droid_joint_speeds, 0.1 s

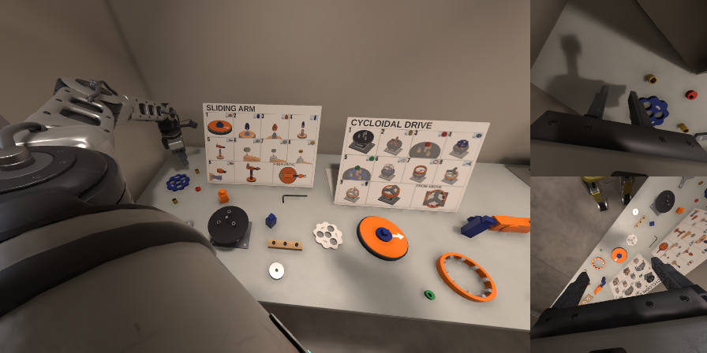R joints 156 1 -116 53 -24 115 -128, 341 -17 613, 0 0 -100, 0 100 0, 110. L joints 78 78 -120 44 -57 59 -67, 309 692 45, 3 -1 -100, -40 -92 -1, 36. Torso joints 460. Base. Head 41 46. Camera 101 53 534, 52 46 -72, 66 -75 0

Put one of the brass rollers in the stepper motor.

[0.00, 0.00, 0.00, 0.00, 0.00, 0.00, 0.00, 0.00, -0.15, 0.25, 0.18, 0.19, -0.12, 0.01, -1.93, 0.67, 0.000, 0.000, 0.000, 0.00, 0.00, 0.00]
